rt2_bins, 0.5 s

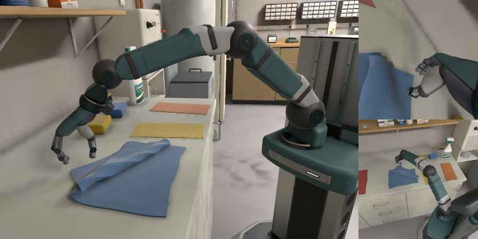R 724 -234 926, -3 1 -100, 93 -35 -3, 52, tips 15 13 125, 21 81 125, 4 81 125. Camera 816 417 1262, -50 -78 -38, -83 56 -4

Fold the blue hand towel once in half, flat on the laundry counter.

0 128 128 104 128 129 128 116 128 128 128 128 128 128 128 128 128
